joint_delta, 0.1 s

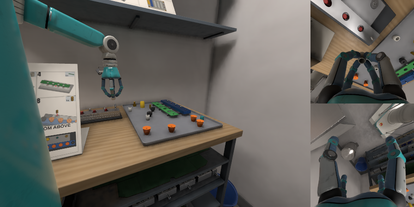R joints 86 54 -69 103 -83 92 158, 448 -181 1047, 0 0 -100, 0 100 0, 126, tips 0 -73 123, 72 0 123, 0 72 123, -72 0 123. L joints 89 110 -104 93 107 -74 -119, 338 625 1013, 0 0 -100, 42 91 0, 16, tips 0 14 123, 15 0 123, 0 -15 123, -15 0 122. Torso joints 476. Base. Head 50 15. Camera 136 72 1118, 62 74 -26, 77 -64 0

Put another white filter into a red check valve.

R500500500501500500500500t500500500i500500500m500500500 L480559497487508501358486t500497499i495500498m500505497r504500499 B500500500
